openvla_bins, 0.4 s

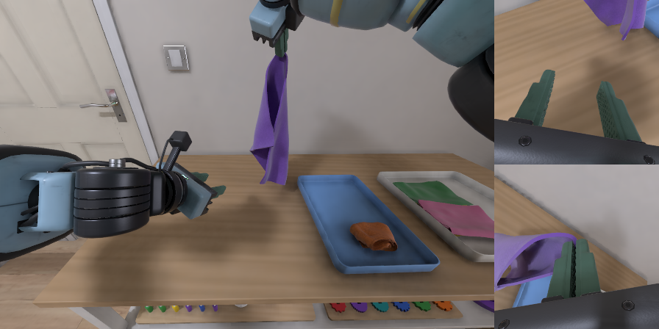R 80 -272 386, 24 10 97, 55 -83 -5, 2. L -84 46 390, 34 3 94, 81 50 -31, 45. Base. Head 0 32. Camera 1182, 0 -85 -53

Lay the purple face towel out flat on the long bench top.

126 133 127 128 145 151 0 150 119 127 136 128 86 117 128 128 128 128 128
